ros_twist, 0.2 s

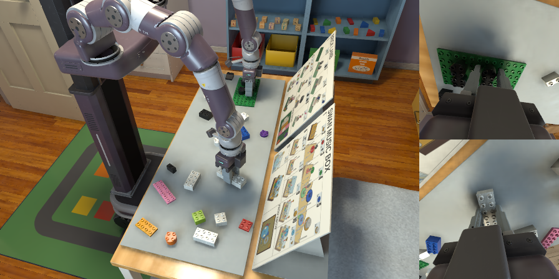R 487 -299 36, 0 0 -100, -38 -92 0, 31. L 457 163 38, -1 0 -100, 3 -100 0, 39. Base. Camera 657 -958 873, -24 67 -70, 96 27 -6

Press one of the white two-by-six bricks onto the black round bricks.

right_twist: {linear: {x: -0.011, y: 0.076, z: 0.082}, angular: {x: 0.01, y: 0.01, z: 0.26}}
right_gripper: {position: 0.000}
left_twist: {linear: {x: -0.041, y: 0.030, z: 0.088}, angular: {x: 0.01, y: 0.01, z: -0.13}}
left_gripper: {position: 0.039}
cmd_vel: {linear: {x: 0.000, y: 0.000}, angular: {z: 0.00}}
